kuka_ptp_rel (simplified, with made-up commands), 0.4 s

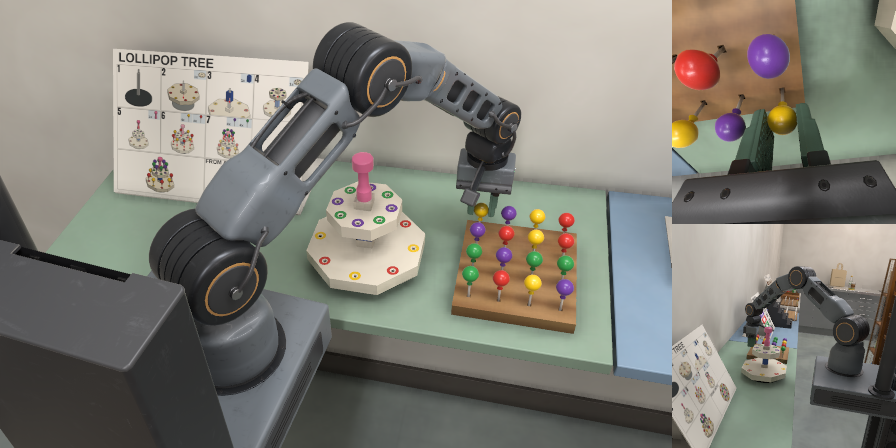R joints 30 51 81 0 48 144, 528 -268 82, 0 0 -100, -11 99 0, 26. Torso joints 536. Base. Camera -426 -391 894, 68 30 -67, 35 -94 -6

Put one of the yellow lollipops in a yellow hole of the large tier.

PTP_REL {A1 -0.01, A2 -2.40, A3 0.56, A4 -0.01, A5 1.81, A6 0.01}
GRIP(19.9)
